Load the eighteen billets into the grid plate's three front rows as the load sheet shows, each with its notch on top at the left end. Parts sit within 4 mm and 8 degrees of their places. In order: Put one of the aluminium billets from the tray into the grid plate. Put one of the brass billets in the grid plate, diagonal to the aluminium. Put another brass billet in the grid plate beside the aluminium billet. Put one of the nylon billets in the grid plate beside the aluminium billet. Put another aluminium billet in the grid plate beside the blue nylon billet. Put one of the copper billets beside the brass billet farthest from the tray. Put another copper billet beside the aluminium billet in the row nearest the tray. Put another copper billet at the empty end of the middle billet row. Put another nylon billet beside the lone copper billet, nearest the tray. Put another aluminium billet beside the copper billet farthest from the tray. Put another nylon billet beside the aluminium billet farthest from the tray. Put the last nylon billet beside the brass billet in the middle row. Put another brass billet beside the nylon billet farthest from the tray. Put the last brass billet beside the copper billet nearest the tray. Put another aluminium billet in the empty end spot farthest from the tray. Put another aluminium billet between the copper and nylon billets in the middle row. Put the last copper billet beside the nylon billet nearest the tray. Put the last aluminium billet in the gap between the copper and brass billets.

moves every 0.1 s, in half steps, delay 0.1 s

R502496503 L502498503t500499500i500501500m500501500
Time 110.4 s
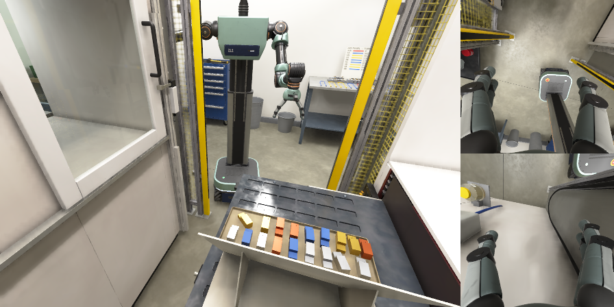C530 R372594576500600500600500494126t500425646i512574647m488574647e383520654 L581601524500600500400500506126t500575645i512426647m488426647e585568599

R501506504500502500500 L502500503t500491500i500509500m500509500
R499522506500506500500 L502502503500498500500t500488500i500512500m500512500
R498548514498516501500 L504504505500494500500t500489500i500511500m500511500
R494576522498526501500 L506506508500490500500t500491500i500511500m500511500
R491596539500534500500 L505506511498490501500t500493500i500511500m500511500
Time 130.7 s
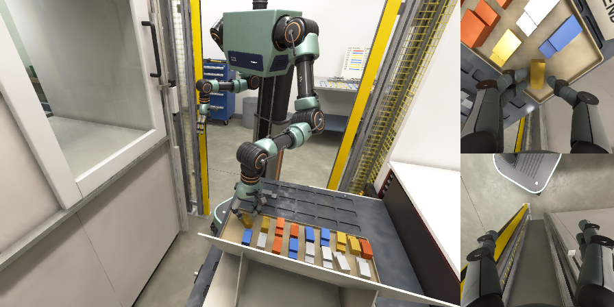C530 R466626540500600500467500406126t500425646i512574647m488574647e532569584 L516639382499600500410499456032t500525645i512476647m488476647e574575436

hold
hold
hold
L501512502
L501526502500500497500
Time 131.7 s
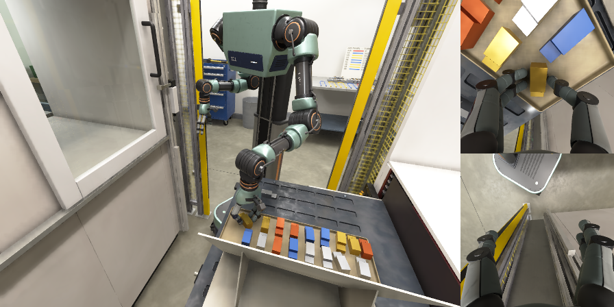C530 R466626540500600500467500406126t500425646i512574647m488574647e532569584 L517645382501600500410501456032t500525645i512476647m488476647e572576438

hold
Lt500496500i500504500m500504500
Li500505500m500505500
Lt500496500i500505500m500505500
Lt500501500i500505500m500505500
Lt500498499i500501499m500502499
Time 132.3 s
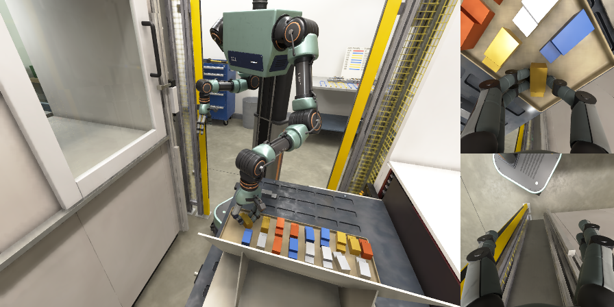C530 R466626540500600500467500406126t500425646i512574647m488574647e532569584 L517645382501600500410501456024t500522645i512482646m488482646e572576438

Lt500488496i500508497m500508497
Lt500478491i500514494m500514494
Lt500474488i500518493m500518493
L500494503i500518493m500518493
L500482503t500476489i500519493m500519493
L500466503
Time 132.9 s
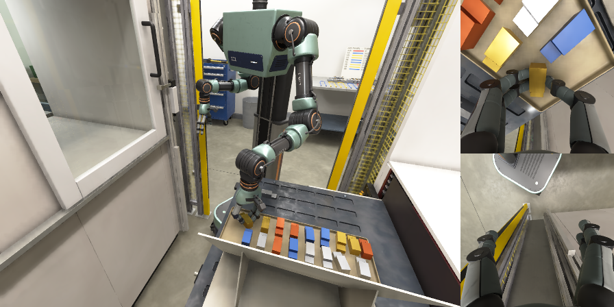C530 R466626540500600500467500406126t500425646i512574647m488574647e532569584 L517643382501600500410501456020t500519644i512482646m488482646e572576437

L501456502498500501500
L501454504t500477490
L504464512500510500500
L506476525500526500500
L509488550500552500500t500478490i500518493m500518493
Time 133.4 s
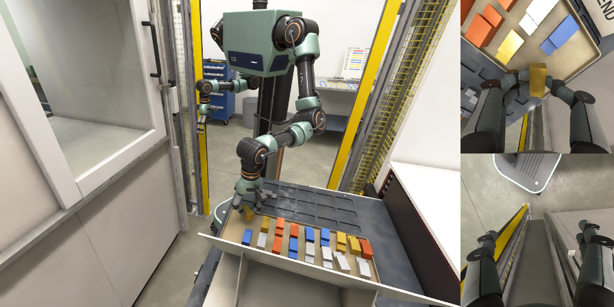C530 R466626540500600500467500406126t500425646i512574647m488574647e532569584 L517635386500600499405500469020t500519645i512482646m488483646e577575437

L513494572500574500500
L517496584500588500500t500479491i500517494m500517493
L519496590500598500500
L520498595502602499500
L517498594502602499500t500480491
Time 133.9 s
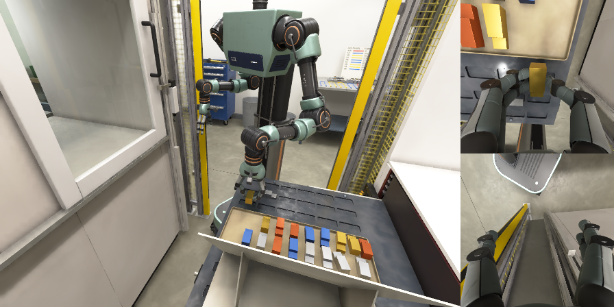C530 R466626540500600500467500406126t500425646i512574647m488574647e532569584 L522635409500600499416500554020t500519645i512482646m488483646e587578452

L517496591500600500500
L519496593500600500500
L519498590502598499500
L517498587502594499500
L515498581500588500500
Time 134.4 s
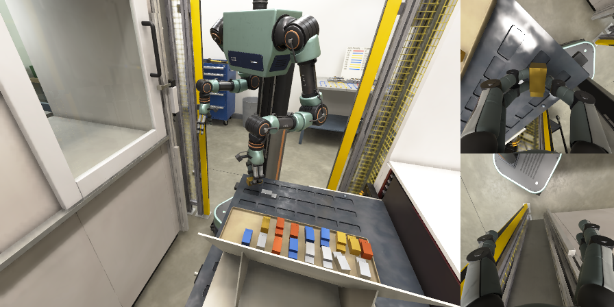C530 R466626540500600500467500406126t500425646i512574647m488574647e532569584 L527634434500600500492500600020t500519645i512482646m488483646e592579477

L514500569500578500500
L509512550502556499500
L506526532502536499500
L503532515500518500500
L501534504
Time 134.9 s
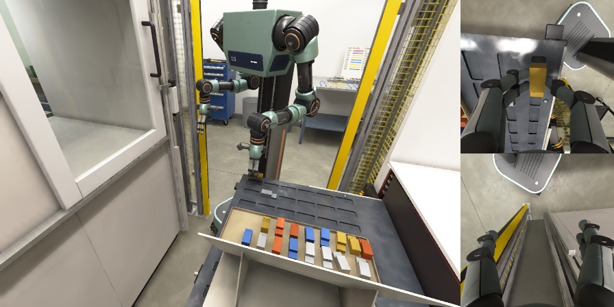C530 R466626540500600500467500406126t500425646i512574647m488574647e532569584 L529641443500600500531500595020t500519645i512482646m488483646e591576493

L500524500
L500512500
L501506502
hold
hold
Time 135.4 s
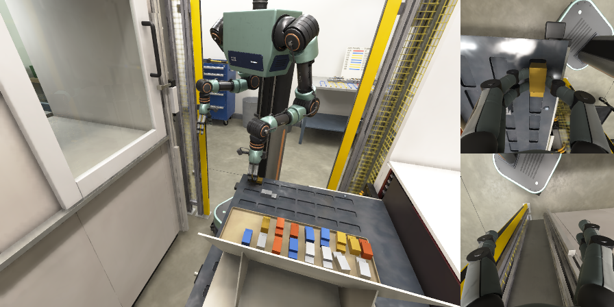C530 R466626540500600500467500406126t500425646i512574647m488574647e532569584 L529644443500600500530500595020t500519645i512482646m488483646e591577493

L500498500
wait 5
L497498500
hold
hold
hold
L498500501t500481492i500516493m500516493
L496504501500502500500
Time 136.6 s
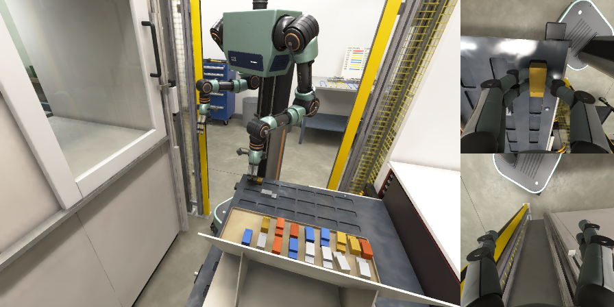C530 R466626540500600500467500406126t500425646i512574647m488574647e532569584 L529644443500600500530500595020t500519645i512482646m488483646e590577493

L497508500
L499508498
L500508500
L500506500
L501502502t500480491
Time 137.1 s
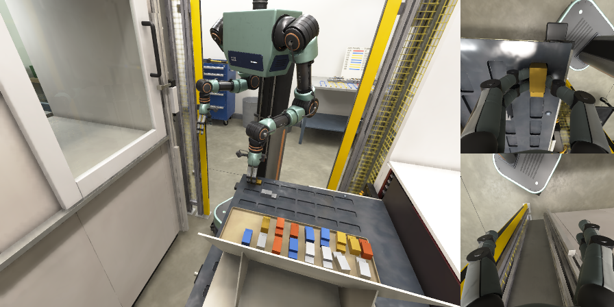C530 R466626540500600500467500406126t500425646i512574647m488574647e532569584 L528647443500600500531500595020t500519645i512483646m488483646e589577493

hold
hold
L500502500t500489496i500509497m500509497
Lt500501500i500501500m500501500
L500500500t500501500i500498500m500498500
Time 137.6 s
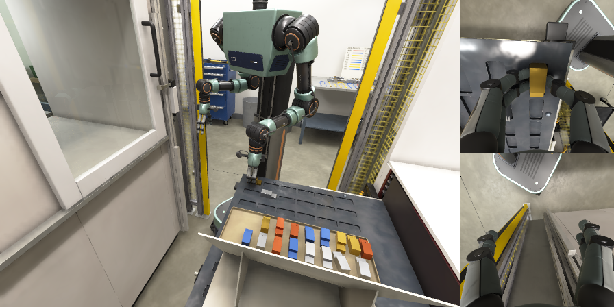C530 R466626540500600500467500406126t500425646i512574647m488574647e532569584 L528648443500600500531500595021t500520645i512482646m488483646e589577493

L500496500t500502500i500497500m500497500
L500482500t500502500i500497500m500497500
L500466500
L501456502t500501500
L502458499502498499500i500498500m500497500
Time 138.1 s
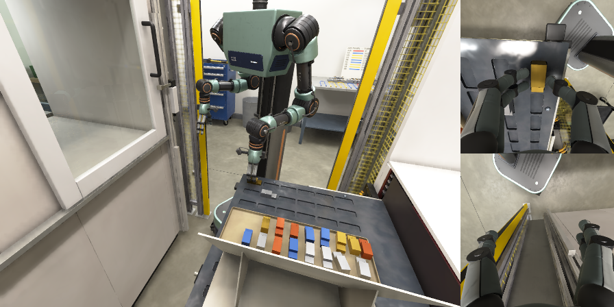C530 R466626540500600500467500406126t500425646i512574647m488574647e532569584 L528641443500600500531500595027t500523645i512479646m488479646e590577493

L501466487502490499500t500501500i500498500
L502478469500480500500i500498500
L503490440500460500500t500501500
L507498415500440500500
L509500397500428500500
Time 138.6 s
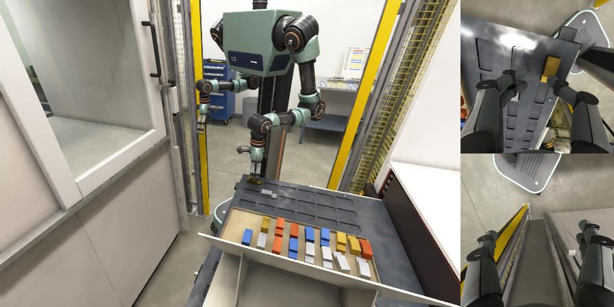C530 R466626540500600500467500406126t500425646i512574647m488574647e532569584 L529636428500600500495500600031t500524645i512477646m488477646e595578475

L507500388500420500500
L508498385500418500500
L507496388500420500500
L509496387498418501500
L510498389498418501500
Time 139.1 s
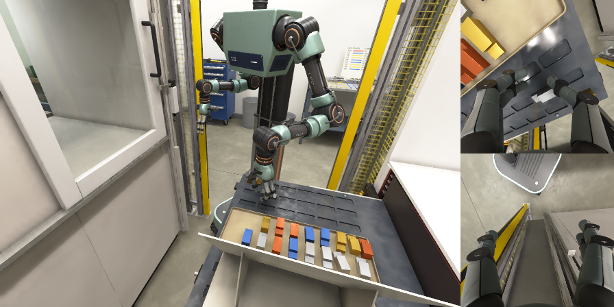C530 R466626540500600500467500406126t500425646i512574647m488574647e532569584 L531636400500600500432500574031t500525645i512477646m488477646e597571444

L509498397500426500500
L506498414499438498500
L503502440497456500500
L502506466497472500500
L503508488
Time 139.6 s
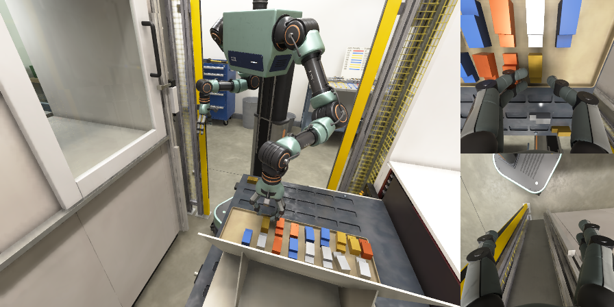C530 R466626540500600500467500406126t500425646i512574647m488574647e532569584 L533638378501600500404500529031t500525645i512477646m488477646e591568432

L502508499498496501500
L500506503
hold
hold
hold
hold
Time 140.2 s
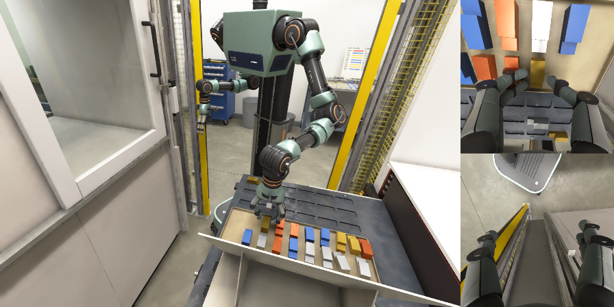C530 R466626540500600500467500406126t500425646i512574647m488574647e532569584 L533639378500600500404500529031t500525645i512477646m488477646e590569432

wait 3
L498512501
L496524498
L493524498
L492518503
L495508504
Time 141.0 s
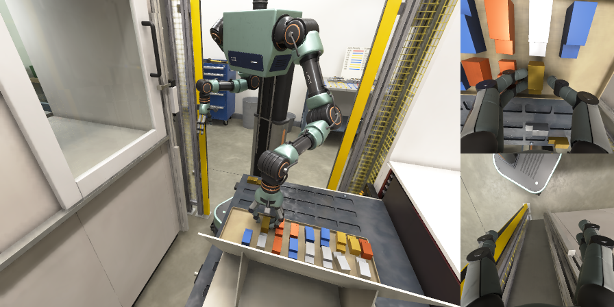C530 R466626540500600500467500406126t500425646i512574647m488574647e532569584 L532645378500600500404500529031t500525645i512476646m488476646e587571434

hold
hold
Lt500497500i500503500m500499500
Lt500496500i500504500
Li500499500
Lt500496500
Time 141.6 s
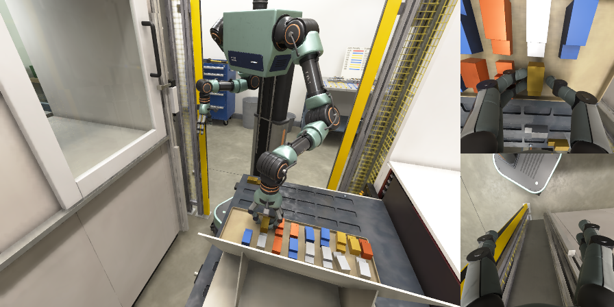C530 R466626540500600500467500406126t500425646i512574647m488574647e532569584 L532645378500600500404500529028t500521645i512477646m488476646e586571434

Lt500496500i500498500
Lt500501500i500501500
Lt500495498i500506499m500505499
Lt500498500i500503500m500502500
Li500501501m500504501
Lt500497499i500504499m500503499
Lt500487494i500512496m500511496
Lt500478489i500519493m500518493
L500496503t500477489i500519493m500518494
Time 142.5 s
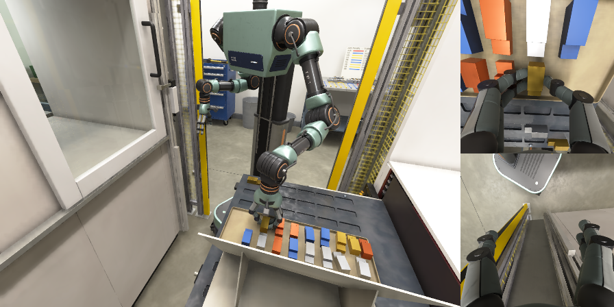C530 R466626540500600500467500406126t500425646i512574647m488574647e532569584 L532645378500600500404500529020t500516644i512479646m488479646e586571434

L500482503t500477489i500520493m500519494
L501468502
L501458502m500519493
L502454503500502500500
L507464512502512499500
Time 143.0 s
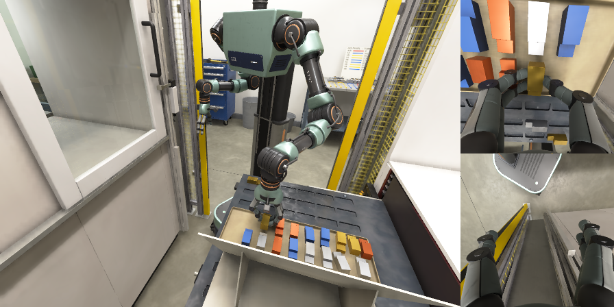C530 R466626540500600500467500406126t500425646i512574647m488574647e532569584 L532637378500600500404500529020t500516644i512480646m488479646e590569432

L518478524500528500500
L532488544500552500500
L546492563500574500500
L557496577500590500500
L561496584500596500500
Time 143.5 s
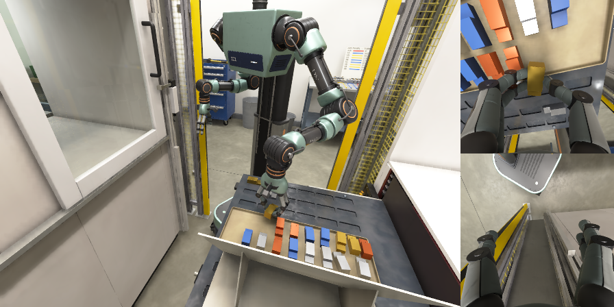C530 R466626540500600500467500406126t500425646i512574647m488574647e532569584 L541635391500600500434500575020t500516644i512480646m488479646e606561435

L564496587502602499500
L560496582502598499500
L553496573502588499500t500479490i500519493m500518493
L544500564502576499500
L533512548503556500500
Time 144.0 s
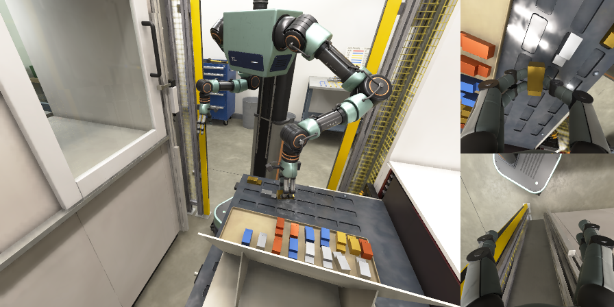C530 R466626540499600500467500406126t500425646i512574647m488574647e532569584 L557635412501600500516500599020t500516644i512480646m488479646e625541433

L519524526501532502500
L509530513500516500500
L502530506
L498522501
L498512501
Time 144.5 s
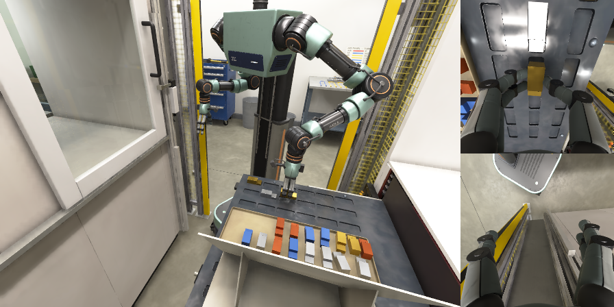C530 R466626540499600500467500406126t500425646i512574647m488574647e532569584 L560642416500600500531500595020t500516644i512480646m488479646e625548442

L498504501
hold
hold
L497500502500496500500
L495504504500494500500
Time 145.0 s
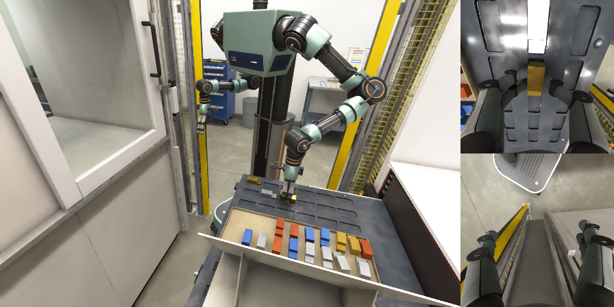C530 R466626540499600500467500406126t500425646i512574647m488574647e532569584 L560644415500600500530500595020t500516644i512480646m488479646e624549444

L497508502
L500510503499498498500
L501508502
L498506501
hold
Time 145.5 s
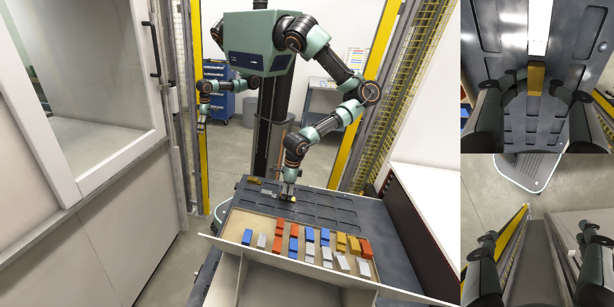C530 R466626540499600500467500406126t500425646i512574647m488574647e532569584 L560647416501600500528500596020t500516644i512480646m488479646e623553448

L498498501
hold
hold
L500500503t500484493i500515495m500514495
L498502501500500503500t500494498i500505499m500505499
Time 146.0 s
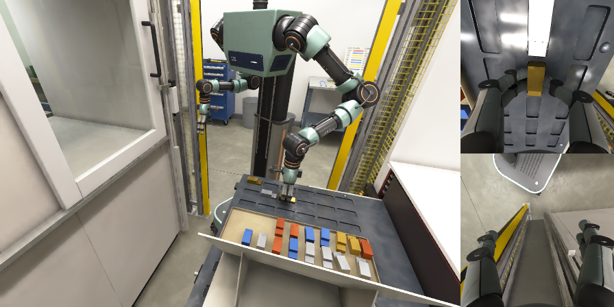C530 R466626540499600500467500406126t500425646i512574647m488574647e532569584 L560647416501600500528500596020t500516644i512480646m488479646e623554448

L499500498t500501500i500499500m500499500
L499496498t500502500i500498500m500498500
L499482498t500502500i500497500m500497500
L499466498
L500458500i500499500m500499500
